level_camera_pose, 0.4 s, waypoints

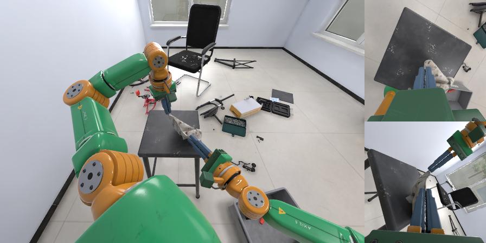R 35 359 232, -52 19 83, 48 -74 47, 2. L -61 352 368, 4 99 15, 85 -11 52, 2. Head 46 49. Camera 1120, 0 75 66, 100 0 0
R509590308448519583548426547002 L485588342504599515585489552002 E500500

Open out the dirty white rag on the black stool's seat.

R502576314447526581571460559000 L482574350502597522587488548005
